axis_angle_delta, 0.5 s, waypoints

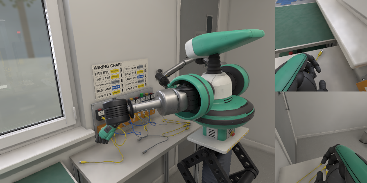R 448 -197 282, 44 -30 -85, -57 -82 0, 10, tips 17 29 106, 17 65 108, 6 43 74, -10 40 66, -21 39 59. L 501 383 106, 51 -13 -85, 13 -97 22, 11, tips 17 -29 106, 17 -65 108, 6 -43 74, -10 -40 66, -21 -39 59. Base. Camera -371 810 666, 74 -61 -27, -65 -76 -5

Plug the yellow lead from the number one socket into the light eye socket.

right position: 0.0 -0.1 0.0; gripper: 1.1; thumb: 0.0 0.0 0.0; index: 0.0 0.0 0.0; middle: 0.0 0.0 0.0; ring: 0.0 0.0 0.0; little: 0.0 0.0 0.0
left position: -0.1 0.8 -0.1; rotation: 0.81 0.12 0.58 0.9; gripper: 1.1; thumb: 0.1 0.0 0.0; index: 0.0 0.0 0.0; middle: 0.0 0.0 -0.1; ring: 0.0 0.0 0.0; little: 0.0 0.0 0.0
base: 0.0 0.0 0.0
